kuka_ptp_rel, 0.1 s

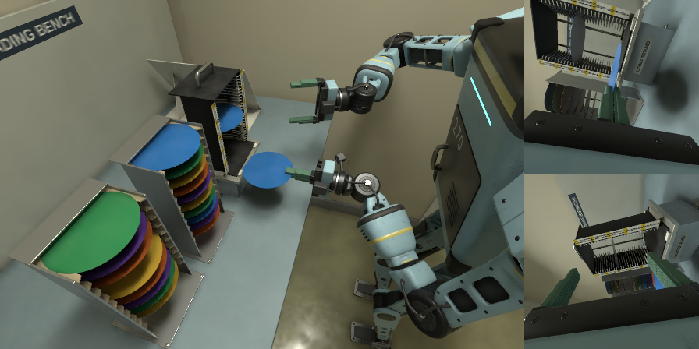R joints 75 55 -87 131 -27 -55 5, 505 -141 260, 93 37 0, 0 -1 -100, 110. L joints 19 6 -50 110 -66 -55 -24, 471 29 139, 100 0 0, 0 0 -100, 0. Torso joints 500. Base. Camera 361 543 694, 24 -64 -73, -95 -31 -4

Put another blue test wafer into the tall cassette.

L: PTP_REL {A1 1.54, A2 -2.18, A3 -0.05, A4 -3.16, A5 -0.47, A6 0.22, A7 0.54}
